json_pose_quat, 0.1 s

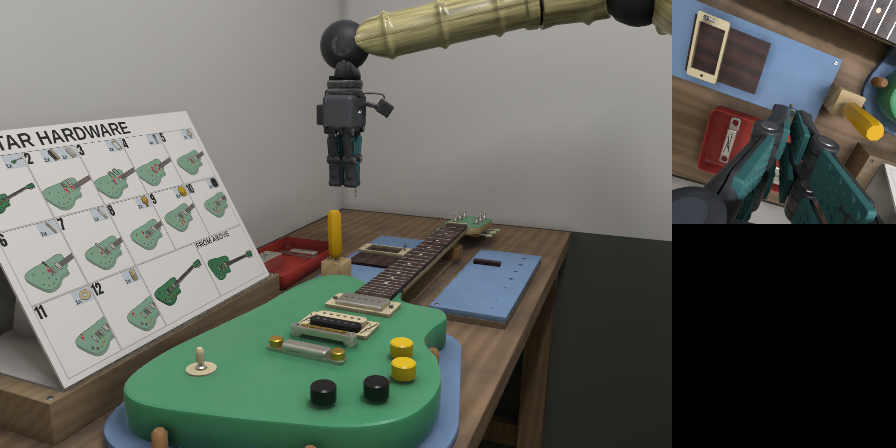R 839 -542 177, 0 1 -100, 5 100 1, 5. Base. Camera 469 568 379, 32 -92 -24, -94 -33 0
{"arm": {"position": [0.839, -0.542, 0.177], "rotation": [0.001, 0.023, 1.000, 0.004], "gripper": 0.005}, "base": [0.000, 0.000, 0.000]}

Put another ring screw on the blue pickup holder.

{"arm": {"position": [0.847, -0.599, 0.157], "rotation": [0.002, 0.035, 0.999, 0.001], "gripper": 0.000}}
